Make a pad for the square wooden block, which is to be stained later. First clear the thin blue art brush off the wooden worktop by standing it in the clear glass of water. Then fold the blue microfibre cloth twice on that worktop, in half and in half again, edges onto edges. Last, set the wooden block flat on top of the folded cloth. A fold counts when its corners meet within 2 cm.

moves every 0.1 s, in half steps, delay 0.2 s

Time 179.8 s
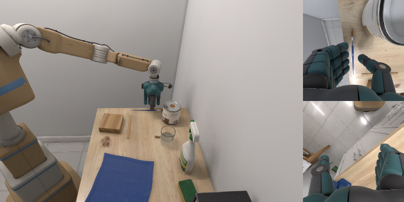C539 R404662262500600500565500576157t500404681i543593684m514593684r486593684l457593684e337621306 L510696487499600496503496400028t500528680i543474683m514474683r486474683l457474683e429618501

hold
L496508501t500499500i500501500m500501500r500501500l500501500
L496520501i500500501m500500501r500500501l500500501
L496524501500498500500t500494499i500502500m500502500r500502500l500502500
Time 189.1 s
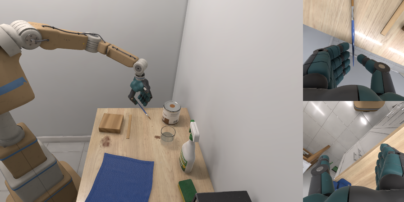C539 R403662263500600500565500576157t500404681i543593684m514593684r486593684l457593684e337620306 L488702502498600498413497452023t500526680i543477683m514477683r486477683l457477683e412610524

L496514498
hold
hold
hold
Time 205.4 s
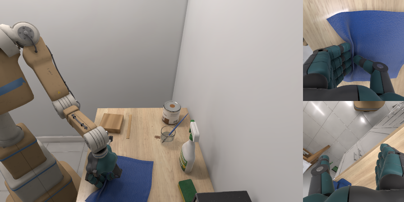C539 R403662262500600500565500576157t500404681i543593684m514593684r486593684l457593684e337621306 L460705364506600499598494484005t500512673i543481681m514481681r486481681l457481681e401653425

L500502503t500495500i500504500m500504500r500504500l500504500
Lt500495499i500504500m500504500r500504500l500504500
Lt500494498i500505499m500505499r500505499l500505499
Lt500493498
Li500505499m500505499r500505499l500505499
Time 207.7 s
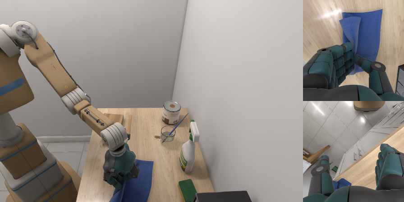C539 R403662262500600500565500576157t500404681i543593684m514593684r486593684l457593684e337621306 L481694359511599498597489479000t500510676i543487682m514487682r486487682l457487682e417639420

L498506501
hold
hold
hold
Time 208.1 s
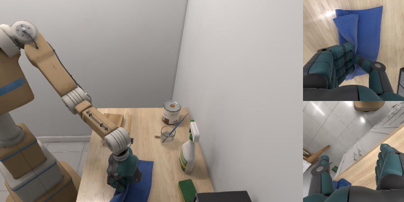C539 R404662262500600500565500576157t500404681i543593684m514593684r486593684l457593684e337621306 L484700358511599497597488478000t500510676i543487682m514487682r486487682l457487682e418638420

hold
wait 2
L507492502500498500500
L518488503500494500500
L524492503499492498500
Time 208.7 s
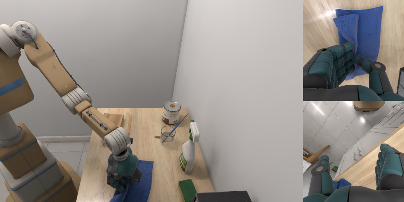C539 R403662262500600500565500576157t500404681i543593684m514593684r486593684l457593684e337621306 L484700358512599497597488478000t500510676i543487682m514487682r486487682l457487682e418639420

L520502504500492500500
L512502505
hold
hold
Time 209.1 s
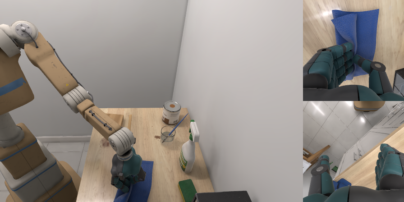C539 R404662262500600500565500576157t500404681i543593684m514593684r486593684l457593684e337621306 L489700358511599498598488483000t500510676i543487682m514487682r486487682l457487682e421635418

L494494502500500497500
hold
Li500506498m500506498
hold
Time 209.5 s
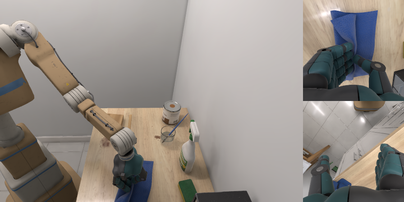C539 R403662262500600500565500576157t500404681i543593684m514593684r486593684l457593684e337621306 L490700359512599498598488484000t500510676i543487682m514487682r486487682l457487682e421634418

Lr500506498l500506498
hold
L494494502
Lt500489496
hold
Lm500507498r500507498
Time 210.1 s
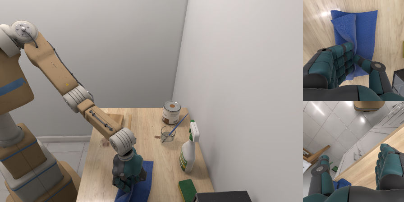C539 R404662262500600500565500576157t500404681i543593684m514593684r486593684l457593684e337621306 L490700359512599498598487484000t500510676i543487682m514487682r486487682l457487682e421635418

Li500507498l500507498
L500494503t500489495
L504490502
L506490500500502500500t500488495i500508497m500508497r500508497l500508497
L506496500
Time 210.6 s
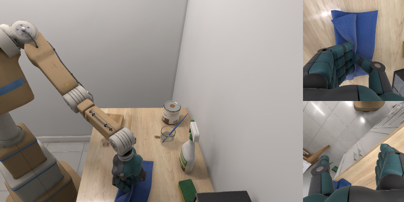C539 R403662262500600500565500576157t500404681i543593684m514593684r486593684l457593684e337621306 L490700359512599498598487484000t500510676i543487683m514487683r486487683l457487683e421634418

L504500502
hold
L497498503
hold
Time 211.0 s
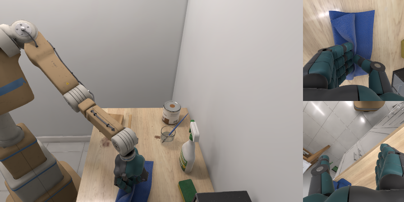C539 R404662262500600500565500576157t500404681i543593684m514593684r486593684l457593684e337621306 L492700358512599498598488483000t500510676i543487683m514487683r486487683l457487683e422632417

hold
L503492500
L510490499t500492497i500505498m500505498r500505498l500505498
L513490499t500506502i500497500m500497500r500497500l500497500
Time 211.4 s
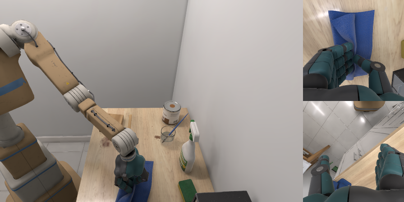C539 R403662262500600500565500576157t500404681i543593684m514593684r486593684l457593684e337621306 L492700358512599498598488483000t500510676i543487683m514487683r486487683l457487683e422632417

L511490501t500520504i500486501m500486501r500486501l500486501
L505492503t500527503i500482500m500481500r500481500l500482500
L500492503t500523502i500485500m500484500r500484500l500485500
Lt500514501m500492500r500492500
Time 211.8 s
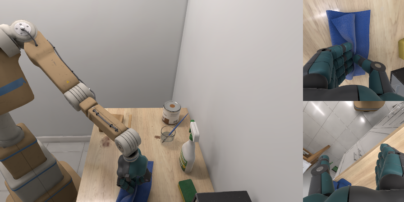C539 R404662262500600500565500576157t500404681i543593684m514593684r486593684l457593684e337621306 L494700358512599498598488483000t500511677i543485683m514485683r486485683l457485683e425628415

Lt500506500
Lt500502500
hold
L503496503497500497500t500505500i500496500m500496500r500496500l500496500
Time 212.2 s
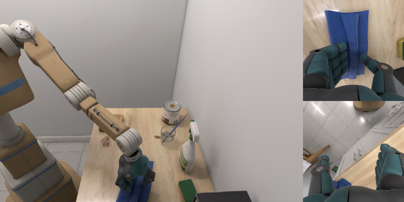C539 R403662262500600500565500576157t500404681i543593684m514593684r486593684l457593684e337621306 L496699358512599498598488483041t500535680i543468683m514468683r486468683l457468683e425628415

L518496500498500491500
L533496498497498484500
L540492494496498480500
L539492495496500477500i500499500m500499500r500499500l500499500
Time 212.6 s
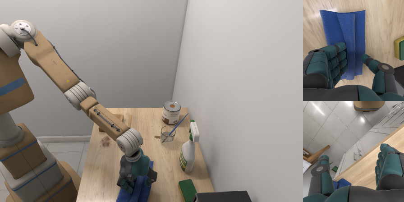C539 R403662262500600500565500576157t500404681i543593684m514593684r486593684l457593684e337621306 L498699357515599497597485483046t500537680i543465684m514465684r486465684l457465684e425627415

L539488495496500474500
L539490495494500476500
L539490495496500480500
L537484497497500484500
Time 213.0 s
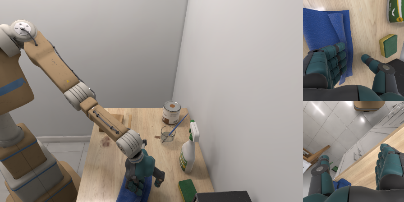C539 R404662262500600500565500576157t500404681i543593684m514593684r486593684l457593684e337621306 L509698355532594495593467484050t500539680i543464684m514464684r486464684l457464684e425627415

L530472498498500489500
L517462501
L500452503
L487448506
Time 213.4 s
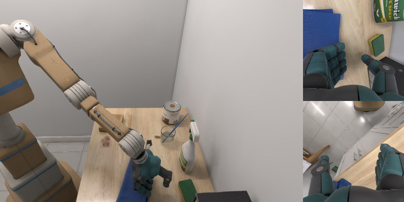C539 R404662262500600500565500576157t500404681i543593684m514593684r486593684l457593684e337621306 L518696354541591493590458485050t500540680i543464684m514464684r486464684l457464684e426624413

L481454509
L484466506
hold
hold
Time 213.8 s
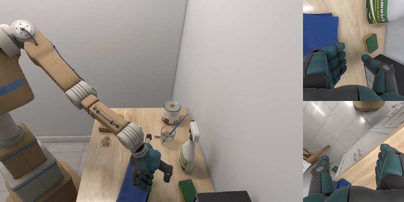C539 R403662262500600500565500576157t500404681i543593684m514593684r486593684l457593684e337621306 L517687354542591493589458485050t500540680i543464684m514464684r486464684l457464684e426626416

hold
L494494502
hold
hold
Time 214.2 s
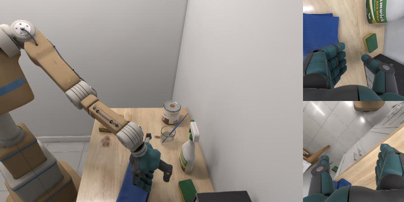C539 R404662262500600500565500576157t500404681i543593684m514593684r486593684l457593684e337621306 L516686354542591493589458485050t500540680i543464684m514464684r486464684l457464684e426626416

hold
L484500512501500504500
L469504519501500510500
L455510531503500516500
L445514538504500520500
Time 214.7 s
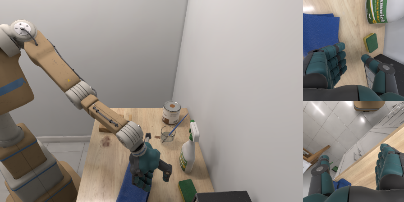C539 R404662262500600500565500576157t500404681i543593684m514593684r486593684l457593684e337621306 L515686355541591493590459485050t500540680i543464684m514464684r486464684l457464684e426627416

L436518543504500523500
L435524544504500526500
L444534533504500523500
L456540520504500520500
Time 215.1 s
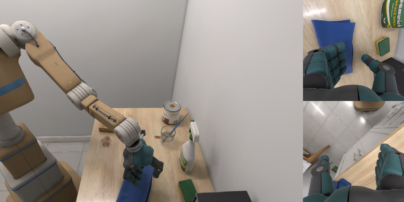C539 R403662262500600500565500576157t500404681i543593684m514593684r486593684l457593684e337621306 L504689362528596495595472484050t500540680i543464684m514464684r486464684l457464684e424633422

L470536511505500514500
L478524506502500509500
L487510503
hold
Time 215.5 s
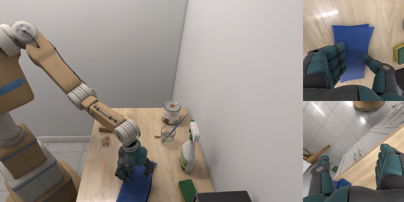C539 R404662262500600500565500576157t500404681i543593684m514593684r486593684l457593684e337621306 L494698366514599498598486484050t500540680i543464684m514464684r486464684l457464684e423636424

hold
hold
hold
L497500503
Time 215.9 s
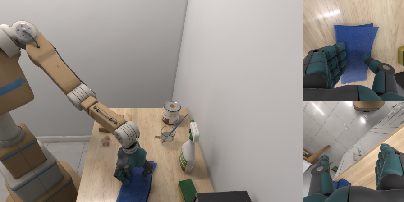C539 R403662262500600500565500576157t500404681i543593684m514593684r486593684l457593684e337621306 L493699367512599498598487484050t500540680i543464684m514464684r486464684l457464684e422636424

L497506503
L497508503
L496506501
L496506501
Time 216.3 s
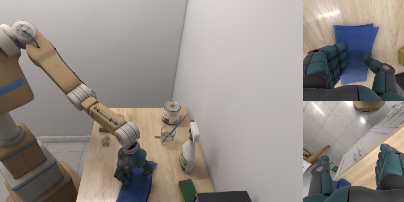C539 R404662262500600500565500576157t500404681i543593684m514593684r486593684l457593684e337621306 L493701367512599498598487484050t500540680i543464684m514464684r486464684l457464684e422636424

L496508501
L496508501
L497494503
hold
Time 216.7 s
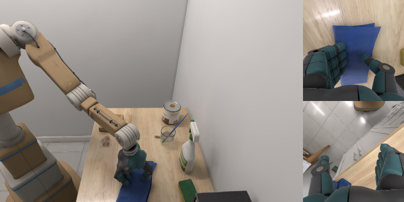C539 R403662262500600500565500576157t500404681i543593684m514593684r486593684l457593684e337621306 L493703366512599498598488484050t500540680i543464683m514464683r486464683l457464683e422636424

hold
hold
hold
hold
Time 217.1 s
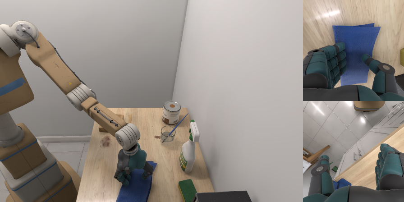C539 R404662262500600500565500576157t500404681i543593684m514593684r486593684l457593684e337621306 L493702366512599498598488484050t500540680i543464683m514464683r486464683l457464683e423636424

L496494501
hold
L494494502
L490496504
L487496503
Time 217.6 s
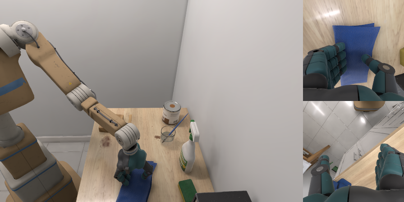C539 R403662262500600500565500576157t500404681i543593684m514593684r486593684l457593684e337621306 L493702366512599498598488484050t500540680i543464683m514464683r486464683l457464683e422636424

L487496503
hold
hold
hold
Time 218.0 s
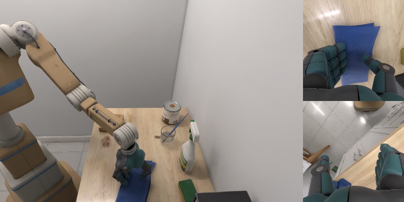C539 R403662262500600500565500576157t500404681i543593684m514593684r486593684l457593684e337621306 L491702367513599498598487484050t500540680i543464683m514464683r486464683l457464683e421638425

L497494503
hold
L493494504
L490496504
L489496502
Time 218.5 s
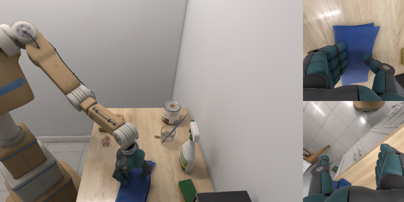C539 R404662262500600500565500576157t500404681i543593684m514593684r486593684l457593684e337621306 L491702367512599498598487484050t500540680i543464683m514464683r486464683l457464683e421638425

L489496502
hold
hold
hold
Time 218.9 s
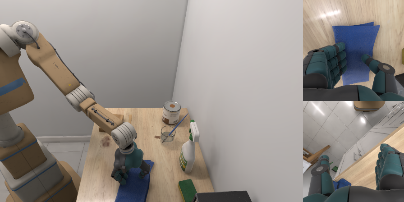C539 R403662262500600500565500576157t500404681i543593684m514593684r486593684l457593684e337621306 L489702367512599498598487484050t500540680i543464683m514464683r486464683l457464683e420639425

L490496506
L481500514
L472504519
L469502522
L467500523
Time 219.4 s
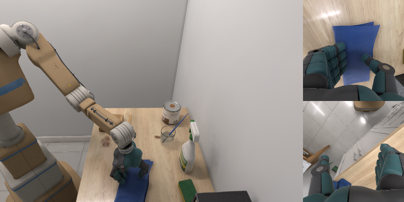C539 R404662262500600500565500576157t500404681i543593684m514593684r486593684l457593684e337621306 L488702368512599498598487484050t500540680i543464683m514464683r486464683l457464683e419641427

L470502521
L479502516
hold
hold
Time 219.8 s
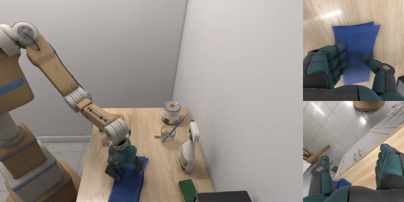C539 R403662262500600500565500576157t500404681i543593684m514593684r486593684l457593684e337621306 L482702372513599497598487484050t500540680i543464683m514464683r486464683l457464683e414647432

L497500503
hold
L497492503
L498476501500502503500
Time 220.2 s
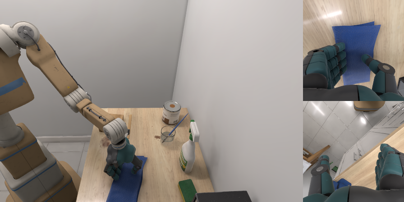C539 R404662262500600500565500576157t500404681i543593684m514593684r486593684l457593684e337621306 L481702373512599498598487484050t500540680i543464683m514464683r486464683l457464683e413648432

L505472496502504506500t500506500i500493500m500493500r500493500l500493500
L511482491502508509500t500511500i500488500m500488500r500488500l500488500
L514494488505510512500t500516500i500484500m500484500r500484500l500484500
L515498487503512513500t500519500i500483500m500483500r500483500l500483500
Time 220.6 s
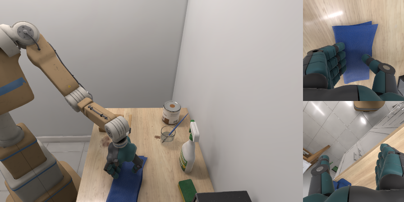C539 R403662262500600500565500576157t500404681i543593684m514593684r486593684l457593684e337621306 L481699372509600498598491481055t500542680i543461683m514461683r486461683l457461683e416646431

L515498487503512513500
L512498489502512511500i500493500m500493500r500493500l500493500
L511498488502510511500
L509498492504510510500
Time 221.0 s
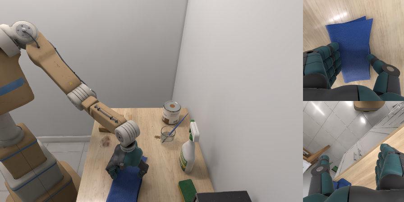C539 R404662262500600500565500576157t500404681i543593684m514593684r486593684l457593684e337621306 L485700370500600501597500474088t500557680i543444684m514444684r486444684l457444684e423637425

L505494493502508506500
L497494500500504503500
L494494502
hold
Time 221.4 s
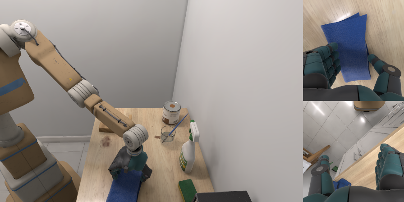C539 R404662262500600500565500576157t500404681i543593684m514593684r486593684l457593684e337621306 L488700367492600503594509467094t500561680i543442684m514442684r486442684l457442684e428626418

hold
hold
hold
L494498502
L493502504
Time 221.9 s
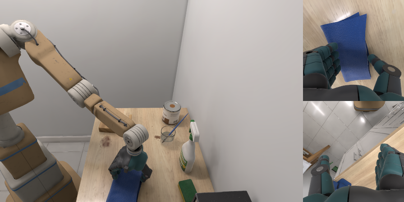C539 R403662262500600500565500576157t500404681i543593684m514593684r486593684l457593684e337621306 L488700367492600503594509467094t500562680i543441684m514441684r486441684l457441684e428626418

L493504504
L494506505
L493506504
L493506504
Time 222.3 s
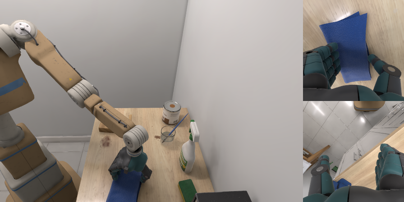C539 R404662262500600500565500576157t500404681i543593684m514593684r486593684l457593684e337621306 L487702367492600503594509467095t500562680i543441684m514441684r486441684l457441684e428626418

L493506504
L493506504
L493494504
hold
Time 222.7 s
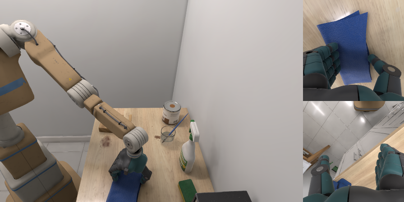C539 R403662262500600500565500576157t500404681i543593684m514593684r486593684l457593684e337621306 L488704367492600503594509467094t500561680i543441684m514441684r486441684l457441684e428626417

Lt500502501
hold
hold
Lt500501500
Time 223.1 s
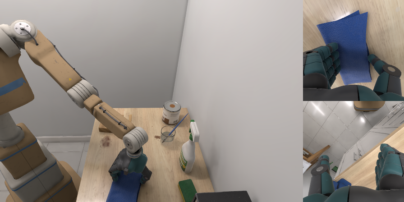C539 R404662262500600500565500576157t500404681i543593684m514593684r486593684l457593684e337621306 L488704367492600503594509467095t500563680i543441684m514441684r486441684l457441684e428626417

hold
L494490505
L494484505i500502500m500502500r500502500l500502500
L491480502499500496500t500496500i500503500m500503500r500503500l500503500
L487482501498498494500i500505500m500505500r500505500l500505500
L483490502498498494500t500496500i500505500m500505500r500505500l500505500
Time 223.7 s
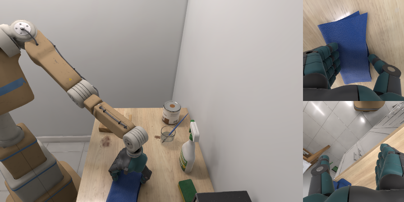C539 R404662262500600500565500576157t500404681i543593684m514593684r486593684l457593684e337621306 L487703367492600503594509467096t500563681i543442684m514442684r486442684l457442684e428626418

L486494499t500496500i500505500m500505500r500505500l500505500
L489498499t500496500i500505500m500505500r500505500l500505500
Lt500496500
L495500504t500495500
